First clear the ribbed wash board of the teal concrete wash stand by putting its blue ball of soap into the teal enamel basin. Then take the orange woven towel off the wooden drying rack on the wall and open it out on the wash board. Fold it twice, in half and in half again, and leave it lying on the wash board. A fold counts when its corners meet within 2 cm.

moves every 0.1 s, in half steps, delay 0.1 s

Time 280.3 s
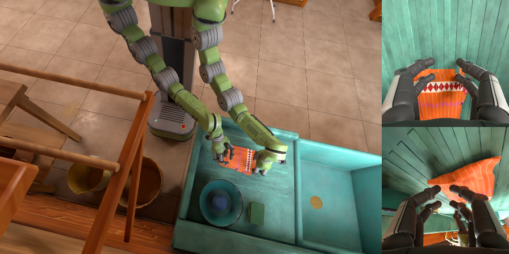C566 R556723307541581457566506574015t519484646i518516647m482516647r482484647e479676392 L600730300511599497477500403041t519529647i518471647m482471647r482529647e556681369

R506490554508508502500
R504506548508506502500 Lr500501500
R500514532
R496520518502502500500
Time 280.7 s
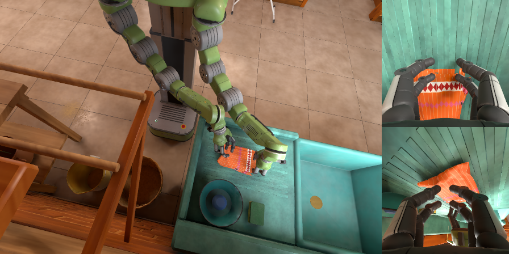C566 R558721317538583460570503572015t519484646i518516647m482516647r482484647e480681396 L600730301511599497477500403041t519529647i518471647m482471647r482529647e556681369

R494520510
R496518504 Lr500500501
R496516502
R496514502
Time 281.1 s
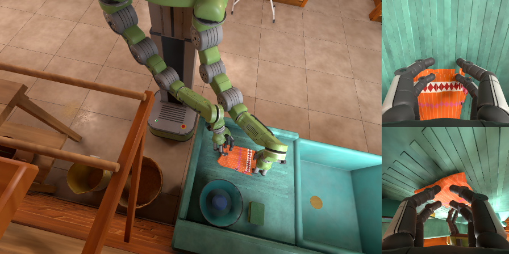C566 R557726319537584460570502571015t519484646i518516647m482516647r482484647e479684398 L600730301511599497477500403041t519529647i518471647m482471646r482529646e556681369

R496510502
hold
Lr500501500
hold
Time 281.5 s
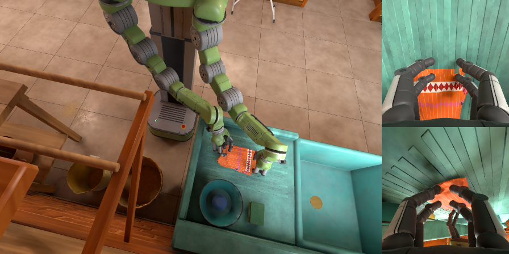C566 R557728319537584460570502571015t519484646i518516647m482516647r482484647e479685398 L600730300511599497477500403041t519529647i518471647m482471647r482529647e556681369

hold
L498500504m500500501
L498494504
L498490504
L498482502
L496472500m500500499r500499500
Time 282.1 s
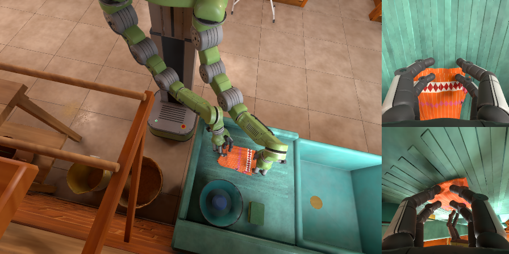C566 R557728319537584460570502571015t519484646i518516647m482516647r482484647e479685398 L600729301511599498477500403041t519529647i518471647m482471647r482529647e556681369

L494464496
L482464484
L470468472
L466474468
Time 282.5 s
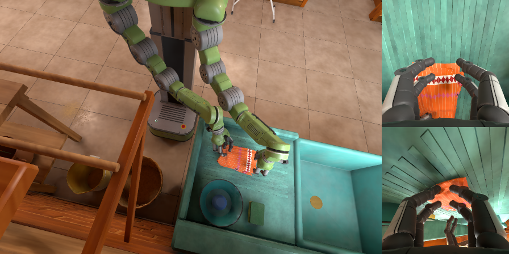C566 R557728319537584460570502571015t519484646i518516647m482516647r482484647e479685398 L597723298512599497477500403041t519529647i518471647m482471646r482529647e555678368

L470480472
L480488484
hold
hold
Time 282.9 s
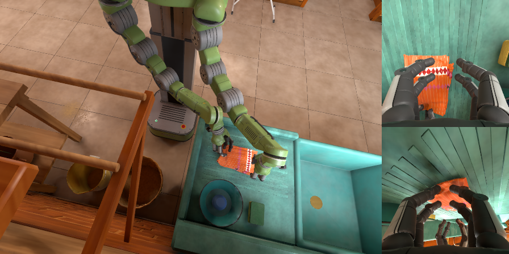C566 R557728319537584460570502571015t519484646i518516647m482516647r482484647e479685398 L592720293512599498477500403041t519529647i518471647m482471646r482529647e553673363

hold
hold
R498500502 L500498502500506500500t500502500i500498500m500498500r500502500
R498502502 L502500502500514500500t500508500i500492500m500493500r500508500
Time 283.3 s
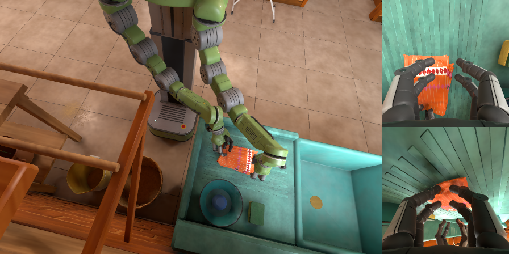C566 R557728319537584460570502571015t519484646i518516647m482516647r482484647e479685398 L592720293512599497476500403041t519529647i518471647m482471646r482529647e553674363

R498502504 L506504500502524500500t500509500i500491500m500492500r500509500
L508506500502532502500
L508506498502534502500
Ri500501500 L508506498502536502500
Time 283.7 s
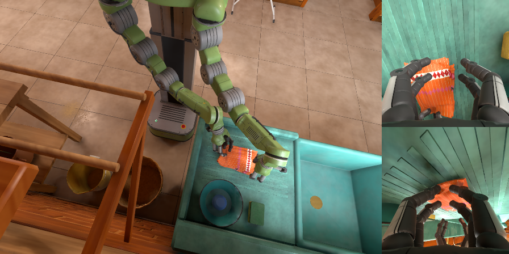C566 R557729319537584460570502571015t519484646i518515647m482516647r482484647e479685398 L594721292510599497459501409058t519537647i518463647m482463646r482537647e554673363

L508506498502536502500m500499500
L508506498502536502500
L508504498502536502500
L508506498502536502500
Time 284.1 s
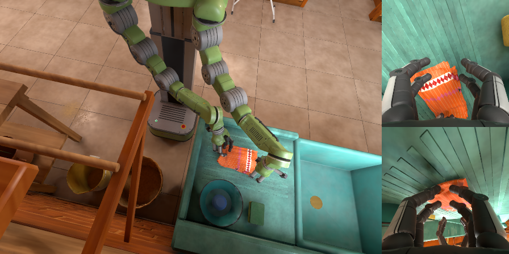C566 R557729319537584460570502571015t519484646i518515646m482516647r482484647e479685398 L596723291508600497437502423060t519538647i518462647m482462646r482538647e556671362

Ri500502500 L510506498502534502500
L508506500502532502500
Ri500502501 L506504500502528500500
L504502500500520500500
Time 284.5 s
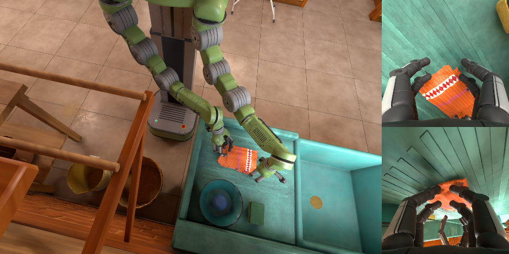C566 R557729319537584460570502571015t519484646i518516646m482516647r482484647e479685398 L598725290505600497420502440060t519538647i518462647m482462646r482538647e558667361

L500498500500510500500
hold
R498500502 L498498504
hold
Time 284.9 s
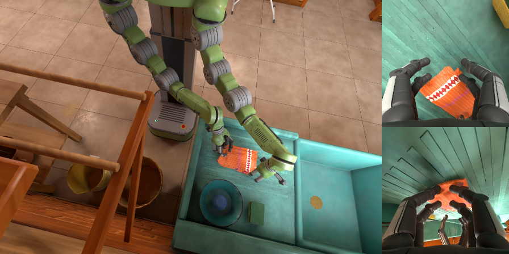C566 R557729319537584460570502571015t519484646i518516646m482516647r482484647e479685398 L598725290505600497416503446060t519538647i518462647m482462646r482538647e559666360

hold
L498504504
Ri500502501 L500512504
L502518504
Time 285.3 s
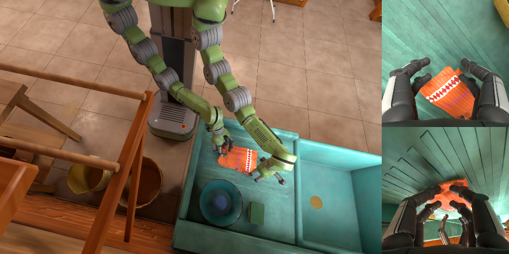C566 R557729319537584460570502571015t519484646i518516646m482516647r482484647e479685398 L598726290505600497416503446060t519538647i518462647m482462646r482538647e559667360

L502518504
L502516504
L502512504
L502506502
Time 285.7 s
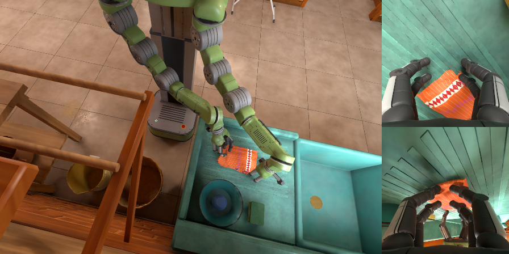C566 R557729319537584460570502571015t519484646i518516646m482516647r482484647e479685398 L599730290505600498416503446060t519538647i518462647m482462646r482538647e559668360

L504504504
L506504504
Ri500502501 L508504502
L510504502
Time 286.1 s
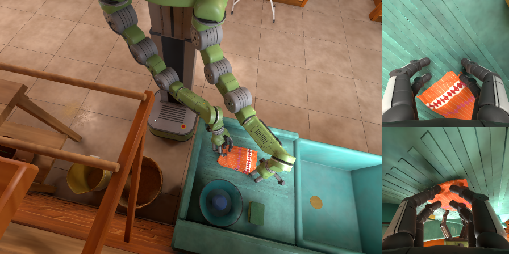C566 R557729319537584460570502571016t519484646i518516647m482516647r482484647e479685398 L600731290505600497416502446060t519538647i518462647m482462646r482539646e560668360

L510504504
L510504504
L506504504
hold
